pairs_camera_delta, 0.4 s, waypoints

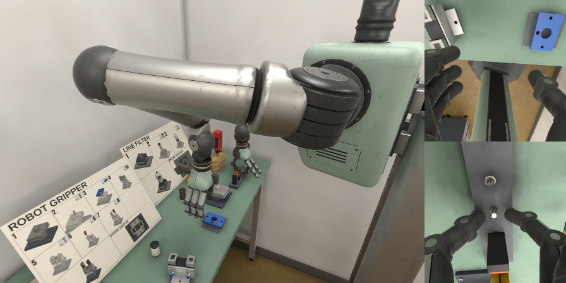R 154 159 1237, 3 91 42, 90 16 -41, 20, tips 0 -20 145, 23 97 134, 0 18 147, -23 97 134. L -30 209 769, 0 90 44, 44 -39 81, 76, tips 0 47 145, 23 -46 146, 0 -46 146, -23 -46 146. Base. Camera 714, 0 -90 -43

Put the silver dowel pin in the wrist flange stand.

R: position x=+0 y=+4 z=+2 rotation rx=+0.1 ry=+0.0 rz=+0.1 grip=-3 thumb thumb_x=+0 thumb_y=+2 thumb_z=+0 index index_x=+0 index_y=+6 index_z=-5 middle middle_x=+0 middle_y=-2 middle_z=+0 ring ring_x=+0 ring_y=+6 ring_z=-5 | L: position x=+1 y=-1 z=+1 rotation rx=-0.1 ry=+0.4 rz=+0.3 grip=+1 thumb thumb_x=+0 thumb_y=+1 thumb_z=+0 index index_x=+0 index_y=+1 index_z=+0 middle middle_x=+0 middle_y=+1 middle_z=+0 ring ring_x=+0 ring_y=+1 ring_z=+0 | base forward=+0 left=+0 turn_left=+0.0
